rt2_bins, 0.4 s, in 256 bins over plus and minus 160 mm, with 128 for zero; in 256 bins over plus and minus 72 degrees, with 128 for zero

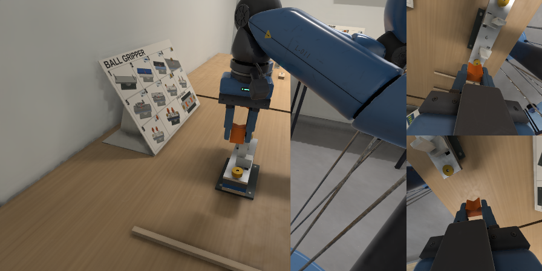R 345 -211 159, 1 0 -100, 96 -27 0, 33. L 333 36 179, 0 0 -100, -99 -15 0, 33. Base. Camera 292 459 426, 23 -82 -52, -95 -30 6

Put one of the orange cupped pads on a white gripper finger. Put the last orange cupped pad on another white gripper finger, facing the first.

0 125 129 136 128 128 150 255 118 109 127 128 128 116 254 128 128 128
